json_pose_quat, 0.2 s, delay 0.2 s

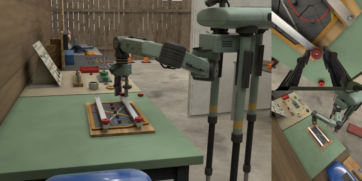R 629 -85 60, 0 1 -100, 66 -76 0, 40. Base. Camera 864 1446 428, -19 -96 -22, -98 19 0
{"arm": {"position": [0.629, -0.085, 0.060], "rotation": [0.003, -0.937, -0.350, -0.002], "gripper": 0.040}, "base": [0.000, 0.000, 0.000]}

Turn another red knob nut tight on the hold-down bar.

{"arm": {"position": [0.629, -0.086, 0.060], "rotation": [0.000, -0.691, -0.723, 0.001]}}
